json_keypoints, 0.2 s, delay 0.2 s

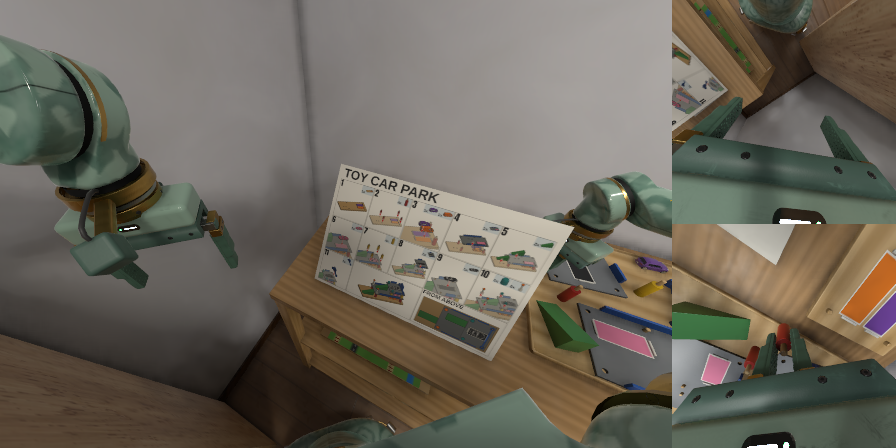R 335 -571 72, 0 -1 -100, 100 4 0, 19. L 386 138 264, -1 -1 -100, -1 100 -1, 110. Base. Head -15 47. Camera 168 -21 532, 67 -17 -73, -25 -97 0
{"right": {"points": [335.0, -570.3, 192.3, 315.7, -571.8, 72.4, 354.2, -570.2, 72.3]}, "left": {"points": [386.2, 138.7, 383.6, 385.0, 203.1, 263.3, 386.1, 73.1, 263.9]}, "base": [0.0, 0.0, 0.000], "head": [-0.256, 0.812]}

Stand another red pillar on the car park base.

{"right": {"points": [421.7, -497.3, 200.8, 410.7, -500.1, 80.9, 430.2, -495.5, 80.7]}, "left": {"points": [387.3, 139.0, 383.2, 386.0, 203.3, 262.8, 387.1, 73.3, 263.5]}, "base": [-0.1, 0.0, 0.000]}
